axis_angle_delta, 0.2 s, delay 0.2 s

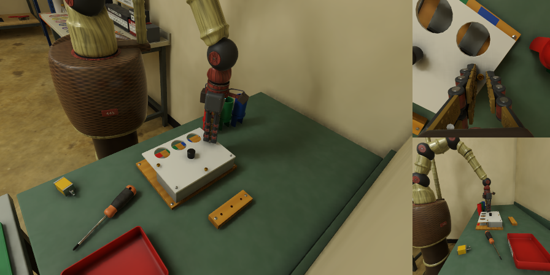R 507 304 86, -1 0 -100, -80 61 0, 15. Base. Camera 1033 9 581, -68 36 -64, 40 91 9

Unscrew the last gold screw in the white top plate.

position: 0.0 0.0 -0.1; rotation: -0.01 0.01 -1.00 6.5; gripper: 0.7
base: 0.0 0.0 0.0
